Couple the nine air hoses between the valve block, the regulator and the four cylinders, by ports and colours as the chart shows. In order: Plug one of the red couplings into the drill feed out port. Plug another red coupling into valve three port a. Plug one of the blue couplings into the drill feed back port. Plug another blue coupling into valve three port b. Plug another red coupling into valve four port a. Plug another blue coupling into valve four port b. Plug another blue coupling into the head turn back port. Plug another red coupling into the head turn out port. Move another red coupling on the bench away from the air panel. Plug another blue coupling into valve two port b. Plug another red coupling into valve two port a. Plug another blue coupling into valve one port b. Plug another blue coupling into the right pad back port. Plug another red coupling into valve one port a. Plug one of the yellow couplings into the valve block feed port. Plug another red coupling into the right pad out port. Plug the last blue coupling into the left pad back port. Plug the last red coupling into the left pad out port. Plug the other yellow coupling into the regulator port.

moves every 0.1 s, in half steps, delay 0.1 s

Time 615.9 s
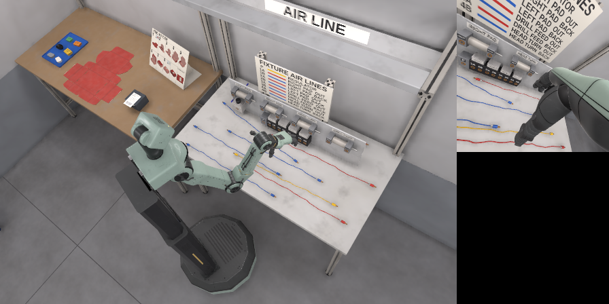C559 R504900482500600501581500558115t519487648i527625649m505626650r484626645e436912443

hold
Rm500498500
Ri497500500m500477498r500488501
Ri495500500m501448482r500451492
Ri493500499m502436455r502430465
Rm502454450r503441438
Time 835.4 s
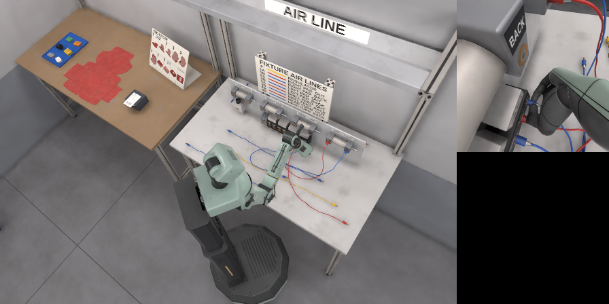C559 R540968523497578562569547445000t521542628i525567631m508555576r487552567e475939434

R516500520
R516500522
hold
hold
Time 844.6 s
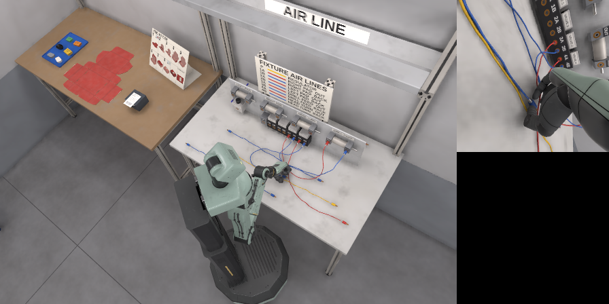C559 R508979476541588478543503590009t522536629i524576630m508552590r487549580e446947383

R500504500
Ri499501500
Ri499501501
hold
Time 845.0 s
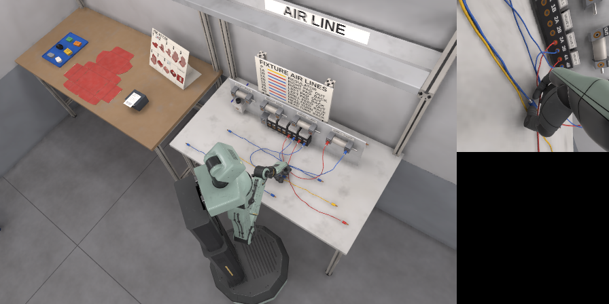C559 R508979476541588478543503590009t522536628i524576630m508552590r487549580e446947383

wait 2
Rt500503501i500497501
Rt500505500i500496500
Ri501495500
Ri501495500
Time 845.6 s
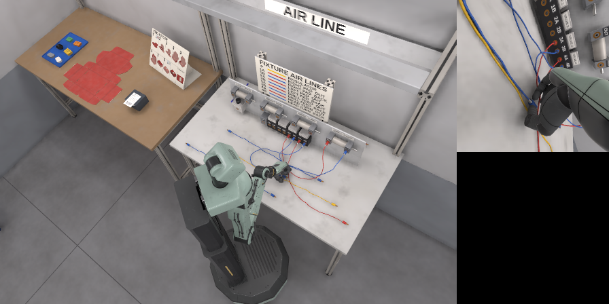C559 R508979476541588478543503590004t521539629i524573630m508552590r487549580e446947383

Ri501496500
Ri500496500
Rt501499500i499500500
Rt501502499i500498499m500500498r500500498
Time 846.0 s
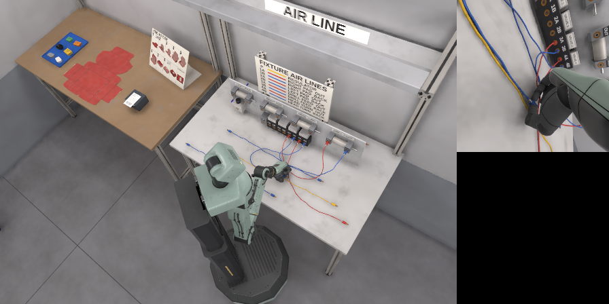C559 R508979476541588478543503590002t521540628i524569630m508552590r487549580e446947383

Rt501503499i500497499m500499496r500500496
hold
Rt501503499m500500496r500500496
R500504498m500500496r500500497
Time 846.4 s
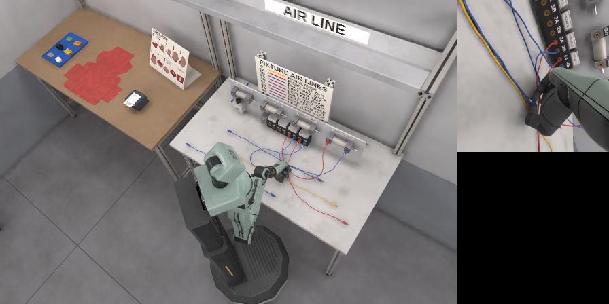C559 R508979476541588478543503590001t522540628i524568630m508552586r487549576e446947383

Ri501497499m500500496r500500497
Rm500500496r500501497
hold
Rm500501497r500501497
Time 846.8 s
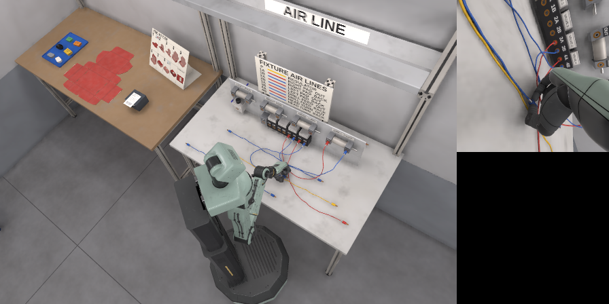C559 R508979476541588478543503590001t522540628i525568630m508552580r487550571e446947383

hold
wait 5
R500500498t501506498i500494498r500501500
R500494498t502510496i502490496
R502490500m500501498r500501499
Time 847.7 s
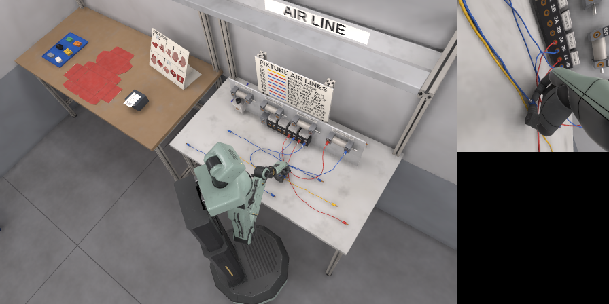C559 R508979476541588478543503590001t522540628i524568630m508553579r487550570e446947383

R502486500t501507497i501494497r500501498
R500484500t501505498i499496497m500501498
R498484500
R498486500m500500499
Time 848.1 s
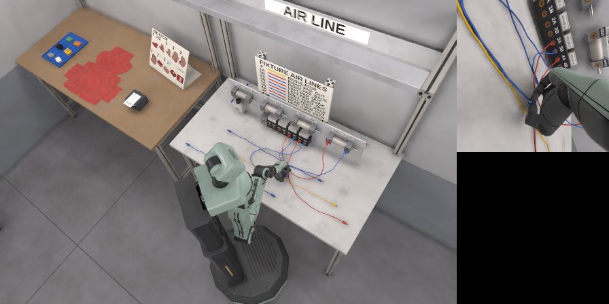C559 R508976476541588478543503590002t522540629i524568631m508554577r487552568e446947384

R500486500
hold
hold
hold
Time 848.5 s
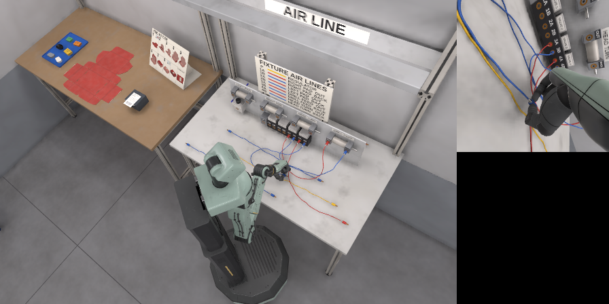C559 R508974476541588478543503590002t522540629i524568631m508554576r487552568e446947384

R500490498500496500500
R497478494500492502500
R496466490502488502500
R498456488502484500500
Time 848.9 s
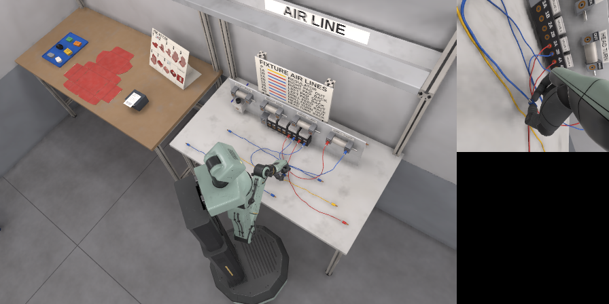C559 R508970475542589480539503592002t522540629i524568631m508554576r487552568e445947383

R502446489502480500500t500506497i501494497
R509440492502478502500
R518438497500480502500t500507497i501493497
R525440502500480502500t501508496i502492496
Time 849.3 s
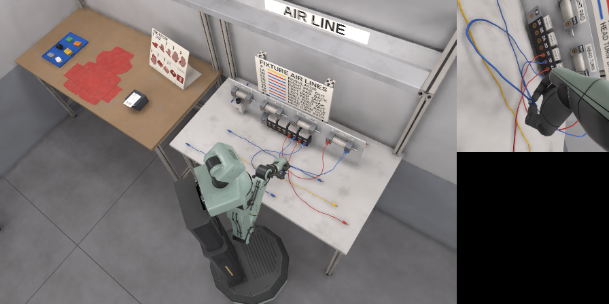C559 R509958474544589488524501597001t521541628i524568631m508554576r487552568e445948387

R529442505502478502500t502509496i502491495
R532444507502478500500t502511495i502490494
R530450511502476500500t502512495i502489494
R527458516502472502500
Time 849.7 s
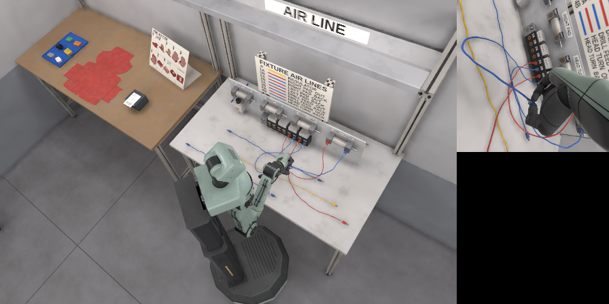C559 R516945475545589498507499600001t521541628i525568631m508554576r487552568e452948398

R528464520502470500500
R528466522504468499500
R531468525504468501500
R531470527504470499500
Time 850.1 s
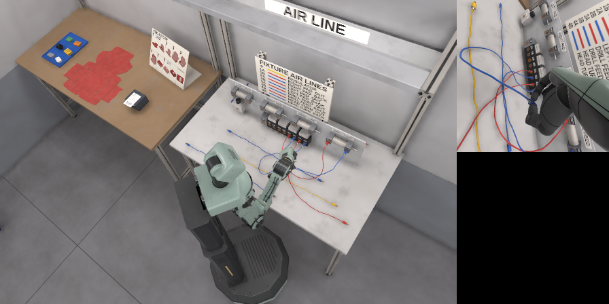C559 R522937480544589511483497598000t521542628i526568631m508554576r487552568e464947408

R531476529504470499500
R532482531504468499500
R532488531504468499500
R530492533506470501500
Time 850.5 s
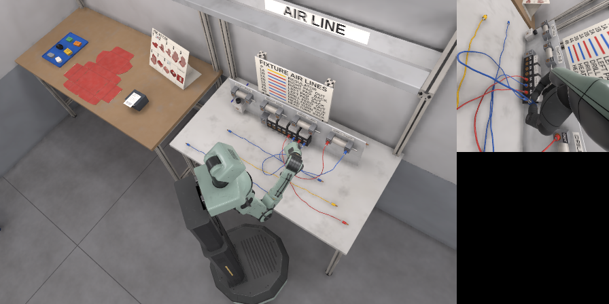C559 R529932488541588524459494591000t521542629i526568631m508554576r487552568e476944415

R528496536505470503500
R525498540501468504500
R522500545501468504500
R521500549501468504500
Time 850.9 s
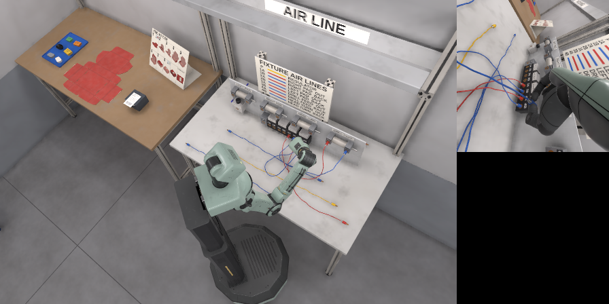C559 R534931497532588535438491578000t521542629i526568631m508554576r487552568e488938422

R523500549501468504500
R524498547503472504500
R526500542502482502500
R527504538
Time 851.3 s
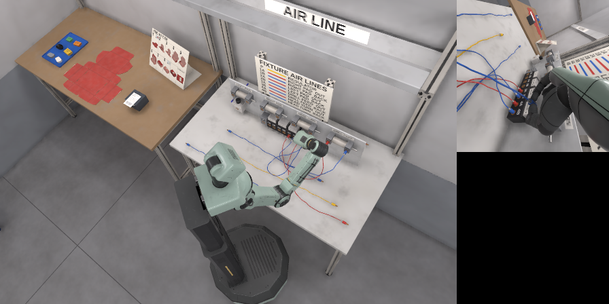C559 R539932508520589541423489562000t521542629i526568631m508554576r487552568e498931430

R521504529500500500500
R514500520
R508498509t502509495i500490494
R502500502t502505497i500494496m500500499
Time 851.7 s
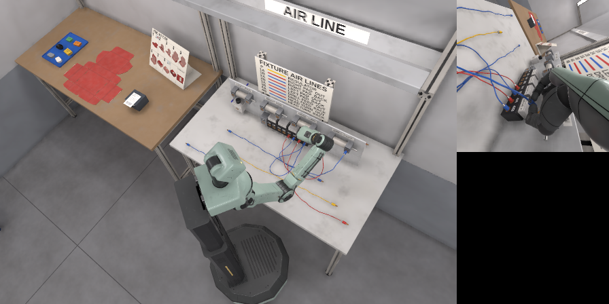C559 R543932514519589541422489561000t521542629i526568631m508554576r487552568e500929433

Rt501504498i500495497
hold
hold
Rt501506497i501495497
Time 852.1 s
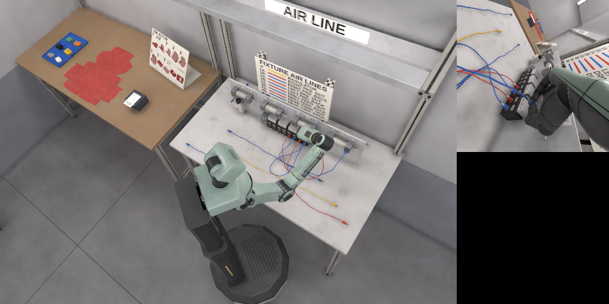C559 R544932514520589542422489561001t521541629i525568631m509554575r487552568e500929433

R503500504i501494497m500500501
R503502506500502500500
R503502508
R503502508500502500500
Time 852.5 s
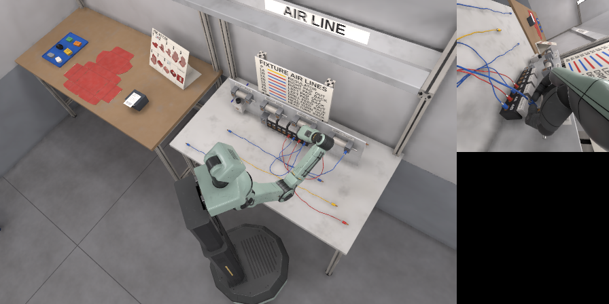C559 R544933515520589541422489562001t521541629i525568631m508554576r487552568e500929433

R503500506500502500500
R503500506500502500500
R505500505
R505498505
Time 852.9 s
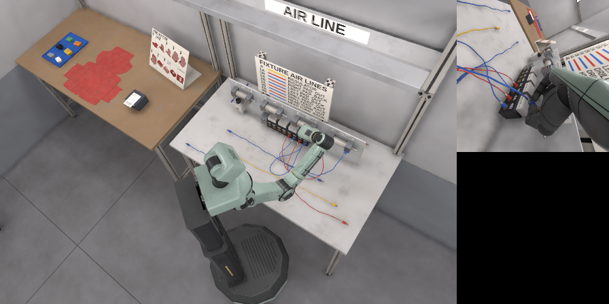C559 R545933516521589541423489563001t521541629i525568631m508554576r487552568e501928434

R503498506
R501500504
R500500502
R502500502
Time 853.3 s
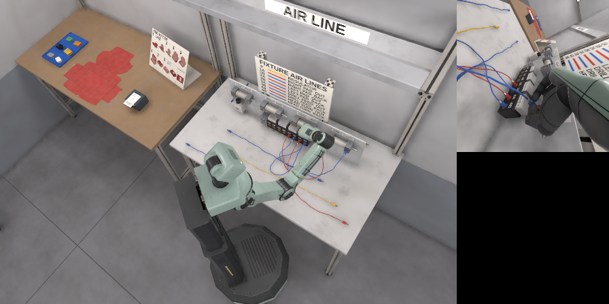C559 R546933517521589541423489563001t521541629i525568631m508554576r487552568e501928434

R502500502
R502500502
hold
R500498502
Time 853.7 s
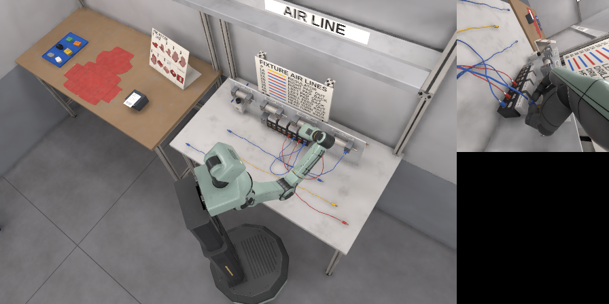C559 R546933518521589541423489563001t521541629i525568631m508554576r487552568e501927434

R503498504
hold
R502500502
R502500502t500508496i501492496
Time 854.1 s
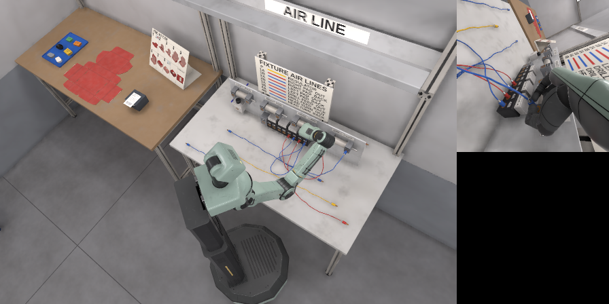C559 R546933518521589541423489563001t522541628i525568631m508554576r487552568e502927435

R503500504t500510496i502491495
R503500504t500511495i502490494
R503500504t501512494i503488493
R500500500t501514493i502487492
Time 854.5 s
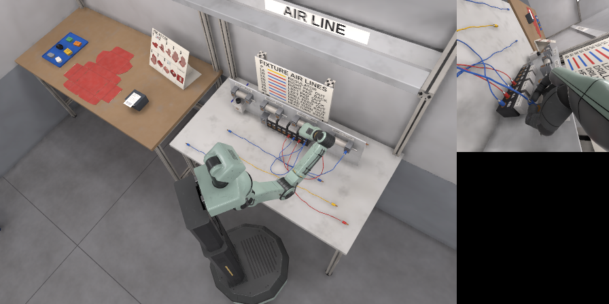C559 R547932518521589541423489563001t522541628i525568631m508554576r487552568e502927435

Ri502487492
Rt501516492i502486492
hold
hold
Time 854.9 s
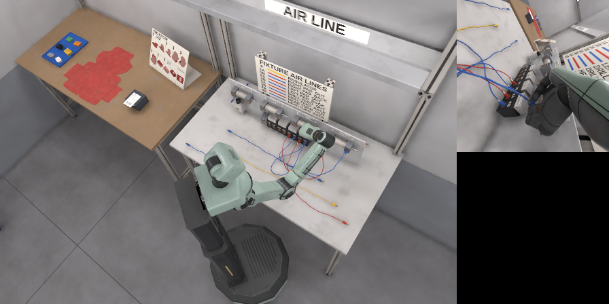C559 R547933518521589541423489563001t521541629i524568631m508554576r487552568e502927435

hold
Ri503485491
R500500502t503522487i504479486
Rt503521488i504480487
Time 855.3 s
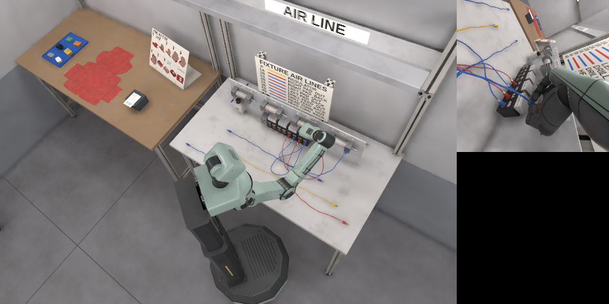C559 R547932518521589541423489563001t521541629i525568631m508554576r487552568e502927435

R500502502t502520489i503482488m500500499
R501502504t503522487i504480486
Rt503525485i504478484
R503500504i505477484
